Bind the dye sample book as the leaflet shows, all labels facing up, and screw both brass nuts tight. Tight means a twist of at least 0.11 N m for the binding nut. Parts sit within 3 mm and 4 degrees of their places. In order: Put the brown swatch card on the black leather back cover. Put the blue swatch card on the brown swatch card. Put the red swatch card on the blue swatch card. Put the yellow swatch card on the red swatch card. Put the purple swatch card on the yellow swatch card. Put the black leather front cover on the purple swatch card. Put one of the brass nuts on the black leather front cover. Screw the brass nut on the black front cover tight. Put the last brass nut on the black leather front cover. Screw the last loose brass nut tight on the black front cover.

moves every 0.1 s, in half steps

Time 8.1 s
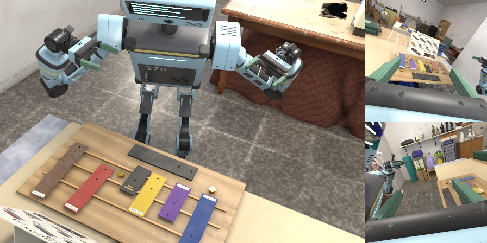C541 R449657508592507461461503408110e377723555 L585660500433507426426480565110e634723577

hold
B500500495
B502500482
B504499465
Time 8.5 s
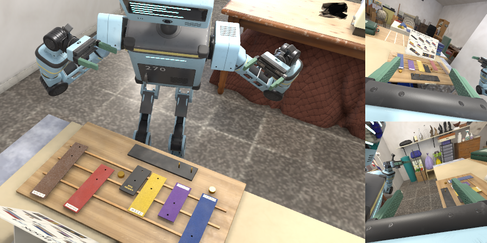C541 R446657510590507458458503409110e376723558 L581660497431507428429480567110e634723574

B505499450
B506498439
B506498434
B506498434
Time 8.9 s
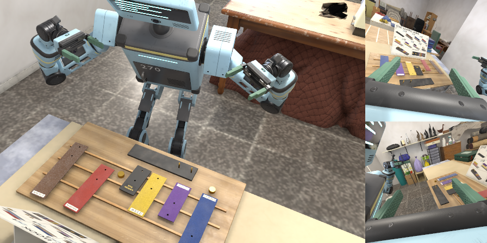C541 R429657519581507442442503419110e369723578 L560660482419508442442480579110e626723550

B505499440
B505499451
B503499466
B502500483
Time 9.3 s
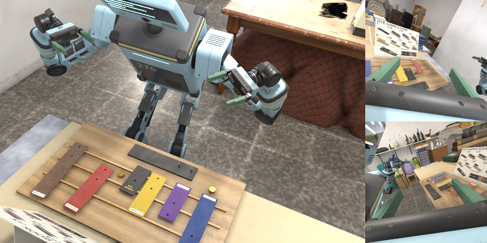C541 R418657528573507432432503427110e366723596 L543660474412508454453480586110e616723530

hold
hold
hold
hold
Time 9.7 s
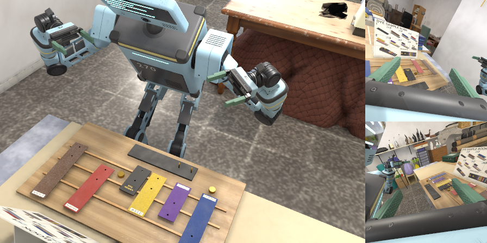C541 R418657528573507432432503427110e366723597 L543660474412508453453480586110e616723529

hold
hold
L508500490500498498500
L518498476500496496500
L526498462502496494500
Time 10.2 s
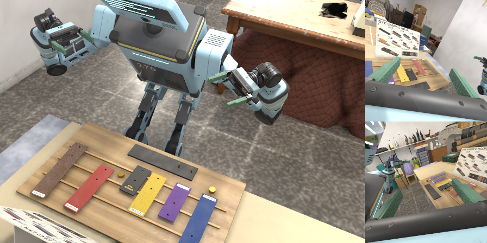C541 R418657528573507432432503427110e366723597 L544660473412508453452481586110e616722529

L528498448504494492500
L515504432504492490500
L495512422502490490500
L459522430504488488500
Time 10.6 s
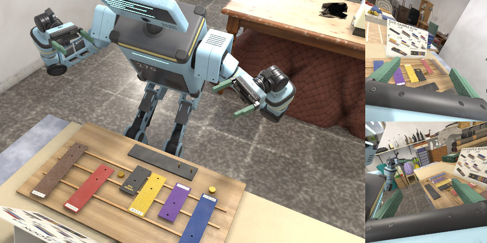C541 R418657528573507432432503427110e366723597 L548661458416516448446482582110e620714525

L434528447504488488500
L448520472502492492500e504466476
Le486508478
Le476530480
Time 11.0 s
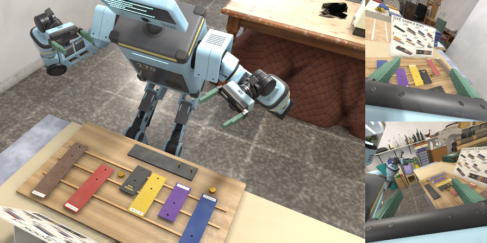C541 R418657528573507432432503427110e366723597 L538665451420522444441484579110e621707520

Le474532480
Le472532478
Le468532476
Le466530474
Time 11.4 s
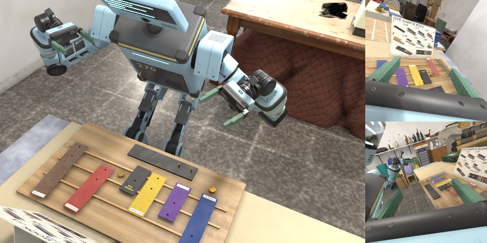C541 R418657528573507432432503427110e366723597 L539665451420522444441484579110e615714515

L492504498500500498470e466526474
L458514492502496494500e484498474
L420524485506490490500e502462468
L404532485506488488500e504444460
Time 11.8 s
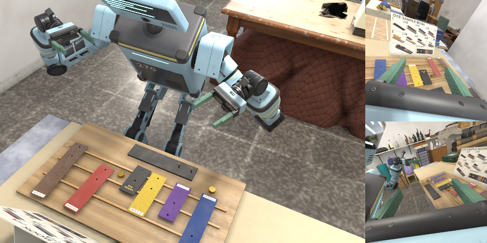C541 R418657528573507432432503427110e366723597 L530668449423526442437485576080e611713509

L406534489506488488500e472466442
L406534491506488488500e437496426
L400532491508488488500e413502417
L396532495508490488500e405498421
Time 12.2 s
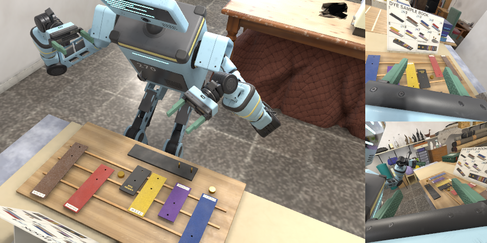C541 R418657528573507432432503427110e366723597 L509675447431536437429488570080e600709494

L400532499508490488500e405492429
L402534503508488488500e396496439
L400534505508488488500
L400534509508488488500
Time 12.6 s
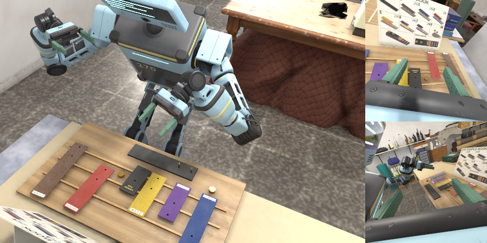C541 R418657528573507432432503427110e366723597 L490681447439544434424490564080e577709481

L402534513508488488500
L402534517510488488500e392484473
L402534519510488490500e410460473
L404534523510488490500e420440475
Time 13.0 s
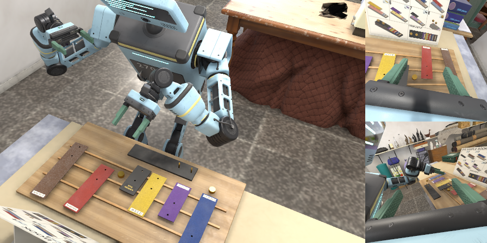C541 R418657528573507432432503427110e366723597 L466689451451555432417493555080e554705475

L406536525510490490500e420432481
L406536527510490490500e416432489
L406536529512490490500e412432497
L408536531512490490500e410430505
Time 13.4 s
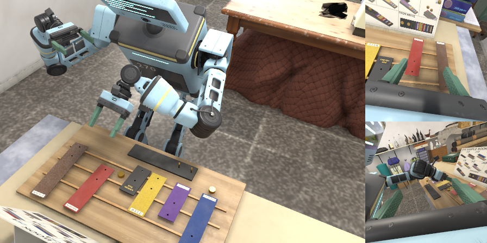C541 R418657528573507432432503427110e366723597 L446697456461563433412496547080e536690472

L412536531512490492500e410442515
L420536527510490492500e414458523
L428536525510492494500e422472527
L438536522510492494500
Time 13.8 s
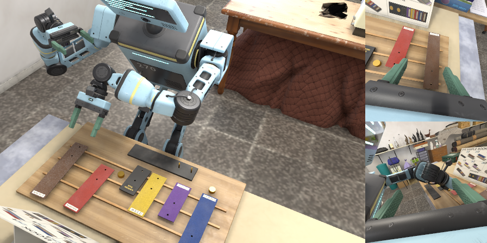C541 R418657528573507432432503427110e366723597 L428705462471570435408499540080e517680477

L448532520508494496500
L460532516506496496500
L470530510506496498500
L482528506
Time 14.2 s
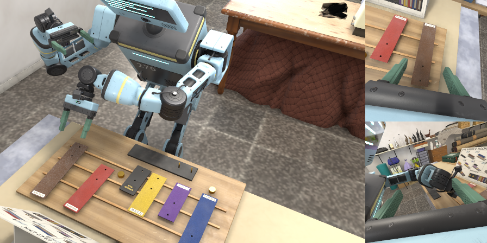C541 R418657528573507432432503427110e366723597 L419711465476574437407500536080e507682482

L492522504
L500512500500500500500
L500504500
hold
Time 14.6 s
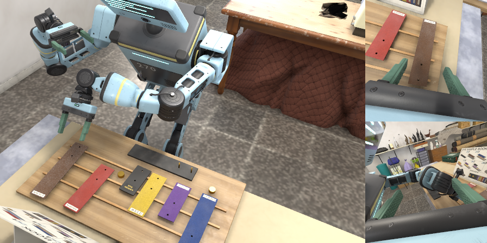C541 R418657528573507432432503427110e366723597 L418714466476574438406500535080e506683483

hold
L502514498500500500494
L504530496
L506540496
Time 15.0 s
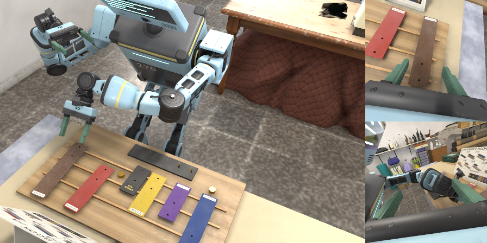C541 R418657528573507432432503427110e366723597 L418718465476574438406500535074e506685483

L506542494
L504542494
L504540496
L504534498
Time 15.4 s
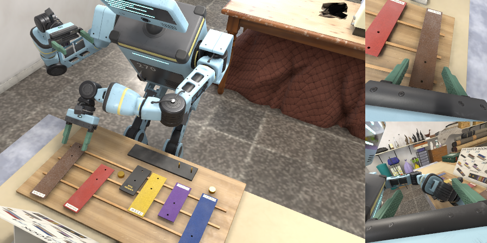C541 R418657528573507432432503427110e366723597 L420727464476574438406500535074e508690483

L502530498
L500524498
L500520500
L500514502
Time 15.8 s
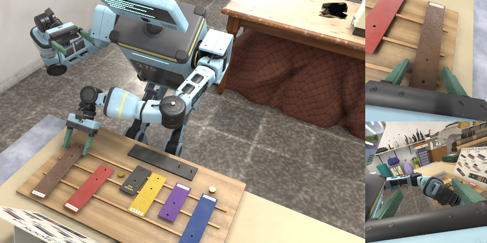C541 R418657528573507432432503427110e366723597 L420732464476574438406500535074e509693483

L500508500
L500504500
hold
L500500500500500500460
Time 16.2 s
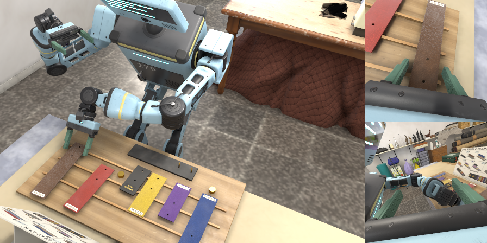C541 R418657528573507432432503427110e366723597 L420733464476574438407500535074e509693483

L500500500500500500460
L500500500500500500460
L500500500500500500460
L500500500500500500490
L500500500500500500490
L500500500500500500490
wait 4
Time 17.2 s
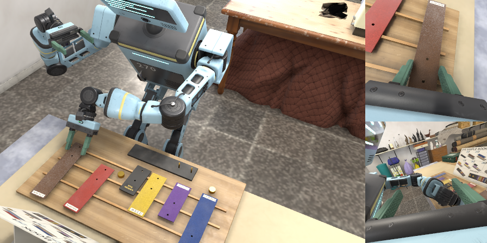C541 R418657528573507432432503427110e366723597 L420733464476574437407500535057e509693483

L500488500
L500474500
L502458498500508500500
L508450496500516500500
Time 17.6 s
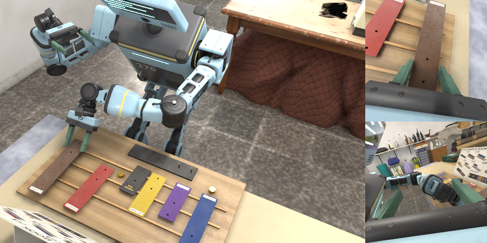C541 R418657528573507432432503427110e366723597 L420727464474574439408500539057e509691482

L530450488500524500500
L552458480500530500500
L576476471500534500500
L588494467500536500500e630496461
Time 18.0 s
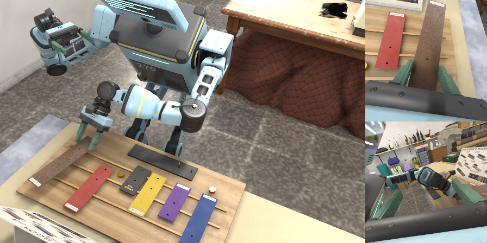C541 R418657528573507432432503427110e366723597 L432720459461574446419500559057e526687474

L594502465500538500500e638498471
L594502465500540500500e638498485
L594502465500540500500e636498497
L594502465500538500500
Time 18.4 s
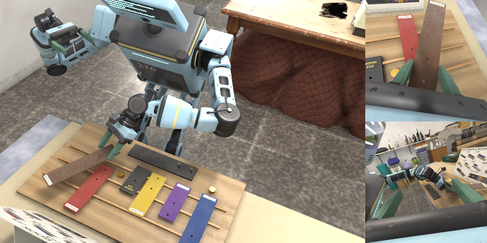C541 R418657528573507432432503427110e366723597 L453720452447574459440500580057e555687470

L594504467500538500500
L594502465500538500500
L594502467500538500500
L596502465500538500500
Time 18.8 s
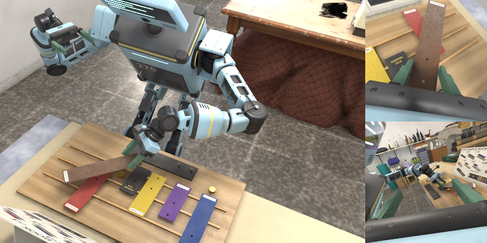C541 R418657528573507432432503427110e366723597 L473721445438574476465500594057e580686475

L596502465500538500500
L598504465500538500500
L596502467500540500500e548496526
L596504469500540500500e538494522
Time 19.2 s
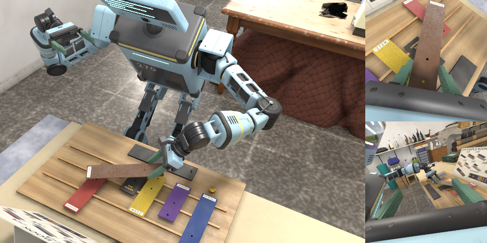C541 R418657528573507432432503427110e366723597 L494721437433574496493499600057e594686482

L594502469498538500500e526498516
L596504469498538500500
L588502471500536500500
L580502475500532498500
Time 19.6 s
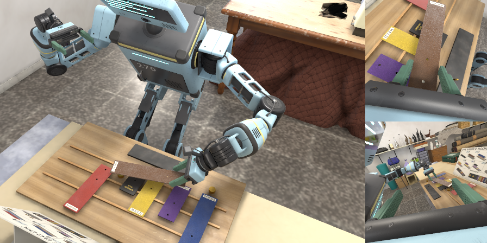C541 R418657528573507432432503427110e366723597 L512722431434574511516500599057e597686485

L568502477500528498500
L560502480500524500500
L550502482498520500500
L542502486498518498500
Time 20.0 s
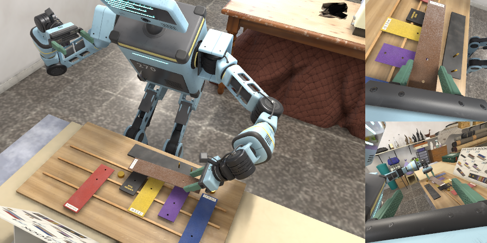C541 R418657528573507432432503427110e366723597 L526722427437574524536500593057e595686483

L530502490500514498500
L522502492500508500500
L512500496500504500500
hold
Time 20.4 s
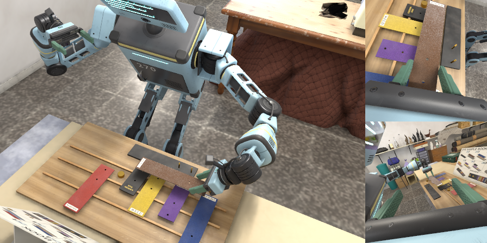C541 R418657528573507432432503427110e366723597 L530722425439574528541500591057e593686482

hold
hold
L496500512
L492500526
L488500542
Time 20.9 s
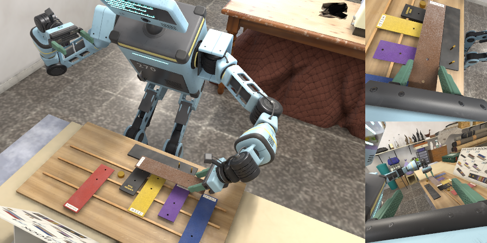C541 R418657528573507432432503427110e366723597 L530722427439575528541500591057e595686483

L484500554
L479498564
L479498566
L482500562
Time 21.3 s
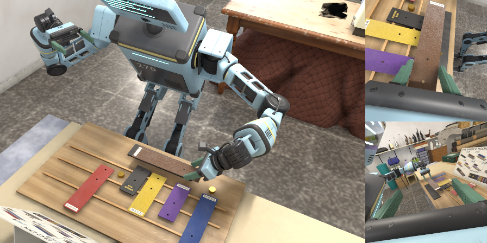C541 R418657528573507432432503427110e366723597 L525722441439575527541500591057e603686489

L484502554
L488506544
L490512532e514492512
L494514518
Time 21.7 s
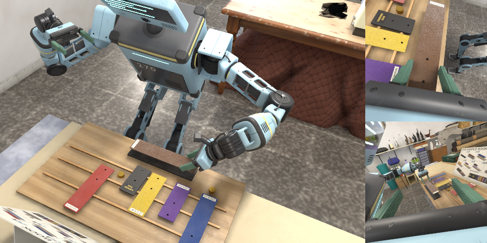C541 R418657528573507432432503427110e366723597 L522724450439575527541500591057e608685493

L498512508
hold
hold
hold
L500502498500498500500
